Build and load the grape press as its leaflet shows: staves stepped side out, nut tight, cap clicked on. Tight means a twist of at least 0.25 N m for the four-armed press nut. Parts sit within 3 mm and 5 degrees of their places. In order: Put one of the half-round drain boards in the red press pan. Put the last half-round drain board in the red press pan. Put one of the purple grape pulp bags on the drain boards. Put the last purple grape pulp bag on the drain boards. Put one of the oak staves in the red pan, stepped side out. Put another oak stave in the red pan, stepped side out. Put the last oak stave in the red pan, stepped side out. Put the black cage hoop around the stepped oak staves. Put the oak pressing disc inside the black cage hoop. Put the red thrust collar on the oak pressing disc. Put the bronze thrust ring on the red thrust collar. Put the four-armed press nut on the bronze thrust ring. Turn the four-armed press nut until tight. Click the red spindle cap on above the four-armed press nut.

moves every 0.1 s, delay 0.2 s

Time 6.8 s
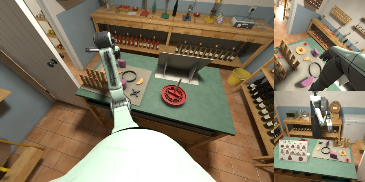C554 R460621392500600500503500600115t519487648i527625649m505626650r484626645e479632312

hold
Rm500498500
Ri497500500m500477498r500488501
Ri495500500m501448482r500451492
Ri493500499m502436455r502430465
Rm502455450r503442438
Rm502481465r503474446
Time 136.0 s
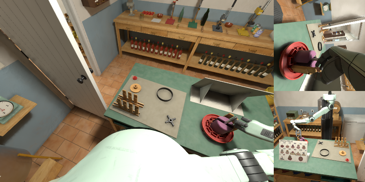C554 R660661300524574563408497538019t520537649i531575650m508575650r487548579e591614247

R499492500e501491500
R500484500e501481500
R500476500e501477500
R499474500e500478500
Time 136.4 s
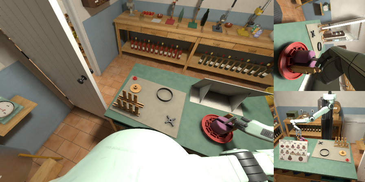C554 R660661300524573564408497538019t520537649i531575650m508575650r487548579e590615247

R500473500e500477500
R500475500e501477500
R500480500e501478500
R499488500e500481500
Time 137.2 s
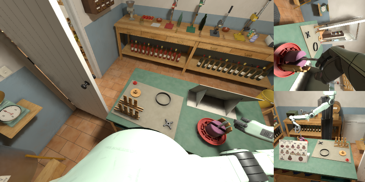C554 R660662300524574563408497538019t520537649i531575650m508575650r487548579e591614247

hold
R495497501500502500500t500498500i500502500m500503500
R489494502501505500500
R486493503501507500500
R484492504501507500500
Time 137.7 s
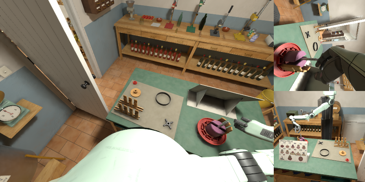C554 R659661300525574563408497539019t519537649i531575650m508575650r487548579e589616247

R481491505501508500500
R480491505501509500500
R480491504502509500500
R479492504502509500500
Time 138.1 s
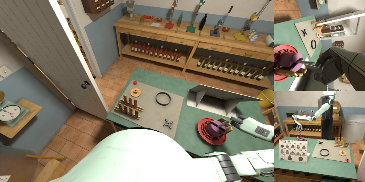C554 R653657301532573560413497550023t519535649i531577650m508577650r487548579e579631246

R476493506501509499500
R471494508501510499500
R469495509502512500500
R468495509501512500500
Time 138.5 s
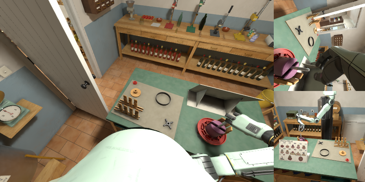C554 R643654303541572556421497562023t519535649i531577650m508577650r487548579e567643246

R463498510501512499500
R457503512501512499500
R452506515500513499500
R449510517500513499500
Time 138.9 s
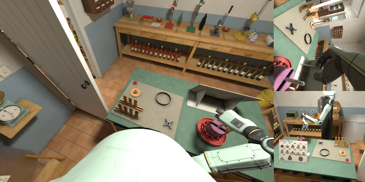C554 R629652307552571547434498576023t519535649i531577650m508577650r487548579e551654247

R446514518500513499500
R445516518499512500500
R447516517499511500500
R450516516499511500500
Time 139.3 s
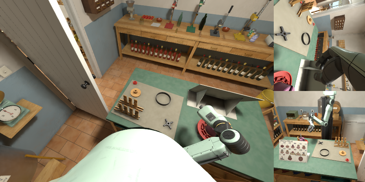C554 R607656313562570535451499587023t519535649i531577650m508578650r487548579e525664246

R455515514500510500500
R458514513500508501500
R461512512500507501500
R465510511500507501500
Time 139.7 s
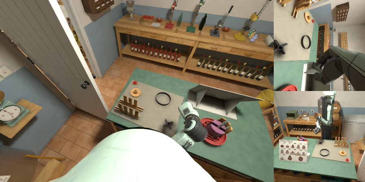C554 R586663320567571522468501595023t519535649i531577650m508578650r487548579e502667239

R467509510500507501500
R467509509500507501500
R467507508500507502500
R468505508501507502500
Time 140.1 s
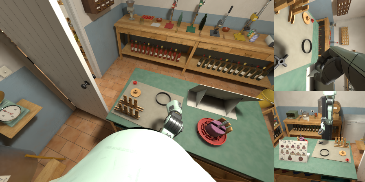C554 R570668325568572513480501598023t519535649i531577650m508578650r487548579e495667230

R468505508501508501500
R468505508500508501500
R468504507500508501500
R468504507500508501500
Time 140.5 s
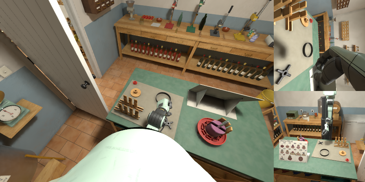C554 R555671328568573505492500600023t519535649i531577650m508578650r487548579e496666224

R468503506500508501500
R468503506500508500500
R465503507500509500500
R462503508500510500500
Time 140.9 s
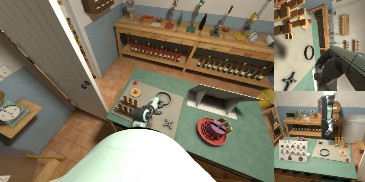C554 R541672330568574497505500600023t519535649i531577650m508578650r487548579e501666225

R460503508500510500500
R455505509499512500500
R450506509499514500500
R451509509499513500500
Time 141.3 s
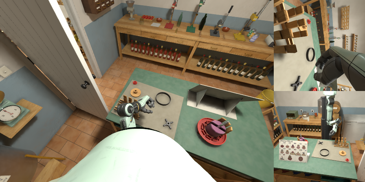C554 R524673333567573488519499598023t519535649i531577650m508578650r487548579e502667235

R458513508499511500500
R471515505498508500500
R487515502499504501500
R497512501
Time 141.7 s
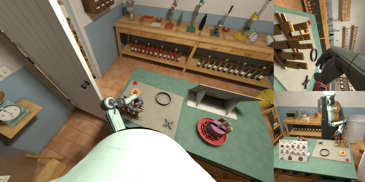C554 R504677336565572475537499593023t519535649i531577650m508578650r487548579e495666250

hold
hold
R500500500
hold
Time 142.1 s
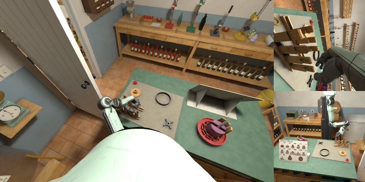C554 R500682337564572472541499591023t519535649i531577650m508578650r487548579e493666253

hold
hold
hold
R500505500
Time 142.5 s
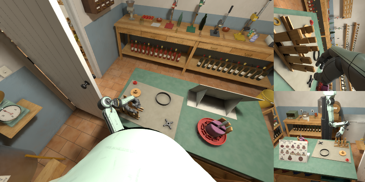C554 R500682336563572472541500591023t519535649i531577650m508578650r487548579e494666252

R500511501499501500500
R501514501
R501514501
R500513500
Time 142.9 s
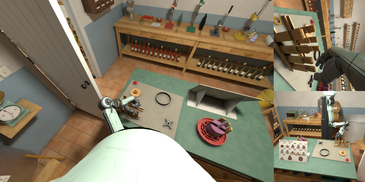C554 R500685337563572471541500591023t519535649i531577650m508578650r487548579e494666252

R500511499
hold
hold
hold
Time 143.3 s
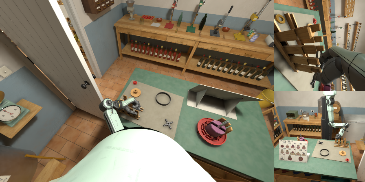C554 R500690337563572471542501591023t519535649i531577650m508578650r487548579e494666251

hold
Rt500502500i499497500m500498500
R500500500t500506500i499494500m500495500
Ri500493500
Rt500505500i500493500m500495500
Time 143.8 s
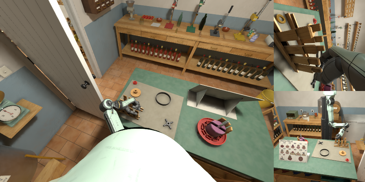C554 R500691337563572471541500591021t519536649i531575650m508576650r487548579e495666251

Rt500505500i500493500m500495500
Rt500504500i500493499m500495500
Rt500499500i500498499m500495500
Rt500499500m500495500
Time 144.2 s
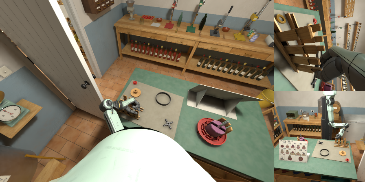C554 R500691337563572471541500591008t519542649i531568651m508570650r487548579e495666251

Rt500503499i499498499m500500499
Rt501513496i499494498m500497498r500500499
Rt502523493i498489497m500493496r500500496
R500499500t503528490i497486495m499489495
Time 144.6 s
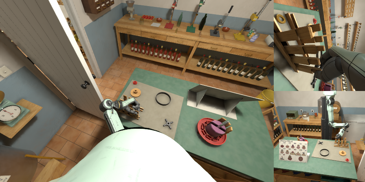C554 R500691337563572471541500591007t519541649i531566650m508567650r487548579e495666251

R500491500t503526490m499489494r500500496
R500483500i497485494m499488494r500500497
R500481500i497485494r500500497
R500483500r500501497
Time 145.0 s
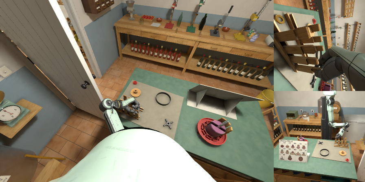C554 R500688337563572471541500591003t520544649i531566651m508567649r487549575e494666251

R500489500
Rr500501497
hold
Rr500501497
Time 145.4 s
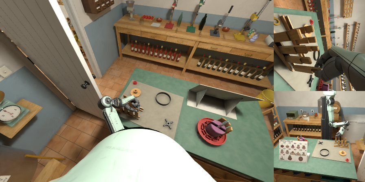C554 R500682337563572471541500591003t520544649i532566651m509567650r487549571e493666253

R501500500
R508497498500498500500
R517494494500497501500r500501499
R530491490500495501500
R541487488500493501500
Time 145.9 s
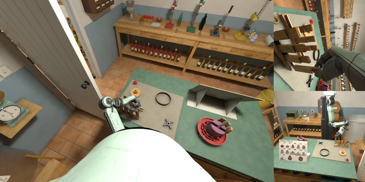C554 R503681336563572472540501592003t520544649i532566651m509567650r487551568e494666252

R549486485500492502500
R552486484500492501500
R549488485500492500500
R544491486500493500500
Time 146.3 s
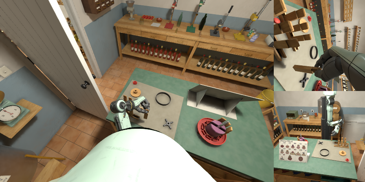C554 R521676331564574478530502595003t520544649i532566651m509567650r487551567e501667241

R542494487500493500500
R539497489500494500500
R537499489500494500500
R536499489500494499500
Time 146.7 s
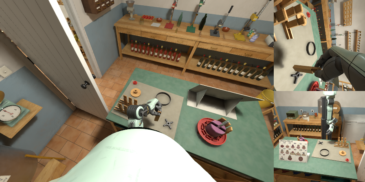C554 R541673325565575485519503598003t520544649i532566651m509567650r487551567e502667229

R534500489500495499500
R533501489500495500500
R533502488500495500500
R533502487500495500500
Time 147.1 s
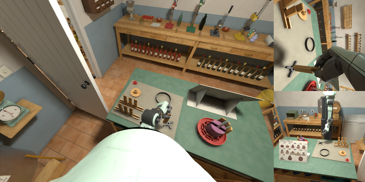C554 R557672320565575490511503599003t520544649i532566651m509567650r487551567e497666224

R532502486500495500500
R532502485499496500500
R532502484499496500500
R531502482499495501500
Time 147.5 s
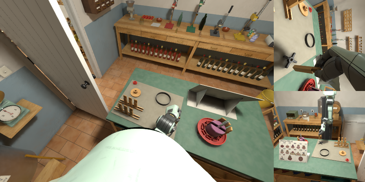C554 R571673315565576495503504600003t520544649i532566651m509567650r487551567e492666225

R531502481499495501500
R532502480499496501500
R533502478499496502500
R534501476499495502500
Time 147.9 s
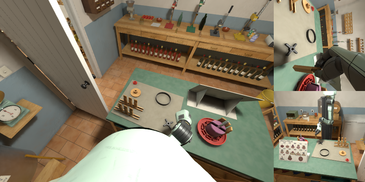C554 R585674307564577500495505600003t520544649i532566651m509567650r487551567e492666231

R536500474498495502500
R540499472498494502500
R546499470498493502500
R552497471499492502500
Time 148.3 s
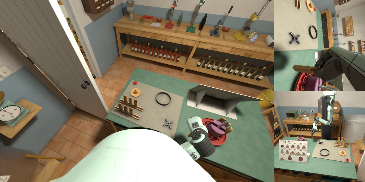C554 R601675296562579504486506599003t520544649i532566651m509567650r487551567e501667238

R556495475500490501500
R557494484501489499500
R557492494503489498500
R554493504504489498500
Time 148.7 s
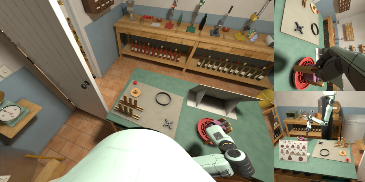C554 R624673285559579513472505596003t520544649i532566651m509567650r487551567e524665241

R549496512505489497500
R541501516506491496500
R530508515505493497500
R518514512503496498500
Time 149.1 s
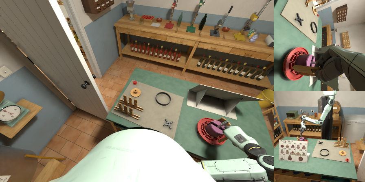C554 R647671288558576529455500589003t520544649i532566651m509567650r487551567e548656241

R507516507
R499514504500500499500
R497508502
hold
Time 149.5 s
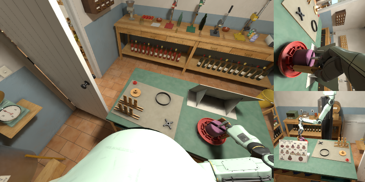C554 R654677292558573535451497587003t520544649i532566651m509567650r487551567e556651242

hold
hold
hold
Rt504525490
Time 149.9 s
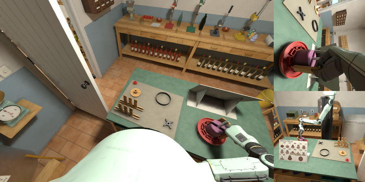C554 R654678293558573535451498587003t520544649i532566651m509567650r487551567e555652242

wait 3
R500500501501499501500
R500501502
R500502501
R500503501500500501500
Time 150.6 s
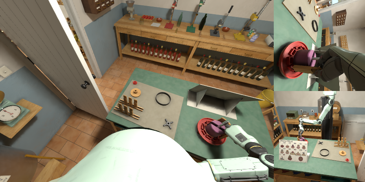C554 R654678293558573536450497587003t520544649i532566651m509567650r487551567e555652242

R500504501
R500504500
R499505500
R499505500
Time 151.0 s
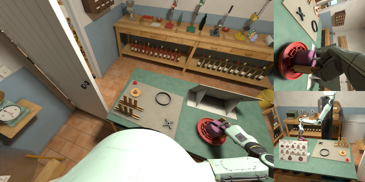C554 R654679293557574536450496586003t520544649i532566651m509567650r487551567e556651242

R500505500
R500505500
R500505500
R500505500
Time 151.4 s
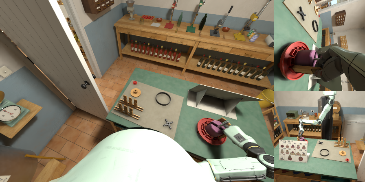C554 R654682293557574536450496586003t520544649i532566651m509567650r487551567e556652242

R500505500
R499505500
R499505500
R500503500
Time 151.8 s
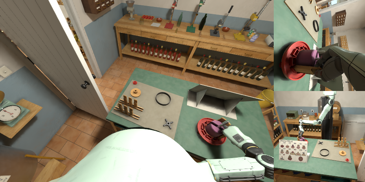C554 R654684293557574536450496586003t520544649i532566651m509567650r487551567e555652242

R500501500
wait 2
R500501500t503515495i498491497m499493497
Rt500503499i500498499m500499499
Rt500499500i500501500m500501500
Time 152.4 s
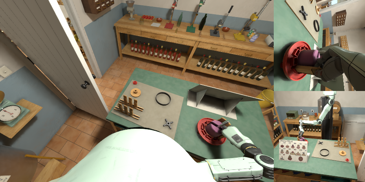C554 R654686293557574536450496586003t520544649i532566651m509567650r487551567e555652242

hold
Ri500501500m500501500
Rt501500500i500501500m500501500
Rt501497500i500505500m500504500
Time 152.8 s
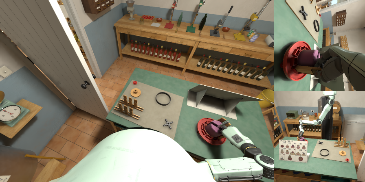C554 R654686293557574536450496586007t519542649i532567651m509568650r487551567e555652242

Rt500493500i500512500m500507500r500498505
Ri500511499m500505500r500497507
Rt500498500i499508499r500497508
Rt500501500i499501500m499500500r500499507
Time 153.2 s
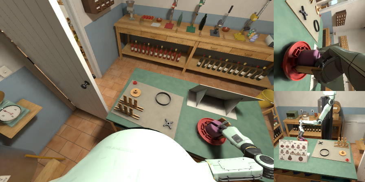C554 R654686293557574536450496586018t520537649i532574650m509574650r487550570e555652242

Ri499497501r500500505
R500496500t500501500
R500488500i500497500r500500502
R497482500
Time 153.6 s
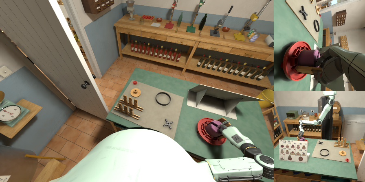C554 R654686293557574536450496586020t519537649i531577650m508575650r487548578e555652242

R489482499499501501500
R477486498498503504500
R461490498497505507500
R448494500496507509500
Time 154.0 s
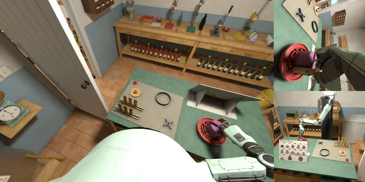C554 R650679293556575535451496587019t520537649i531575650m508575650r487548580e554653242

R440497504495508510500
R437499509495509511500
R438500516496510512500
R440500524496510512500
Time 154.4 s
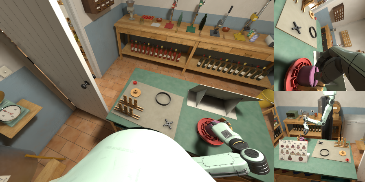C554 R627677293549584523462497592019t520537649i531575650m508575650r487548580e539660243

R442499530496509511500
R444499534497510511500
R446500537498510511500
R447500538499510510500
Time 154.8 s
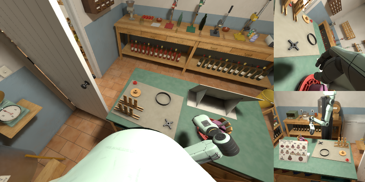C554 R600676304537592511477498597019t520537649i531575650m508575650r487548580e521665245

R447500537499510510500
R447500536499510511500
R445501534500510511500
R444501531501509511500
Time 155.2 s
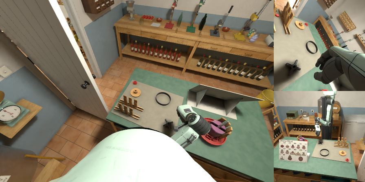C554 R576677320524597502494499600019t520537649i531575650m508575650r487548580e511666245

R443501529501509512500
R443501528502510512500
R443501528502510512500
R443501528502510512500
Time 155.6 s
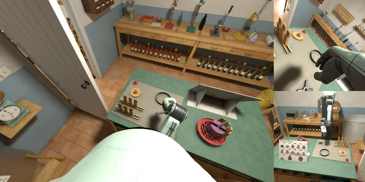C554 R550677333508600500510499600019t520537649i531575650m508575650r487548580e506667245

R444500530503511511500
R444500531503511511500
R444501531503510511500
R447502529504509511500
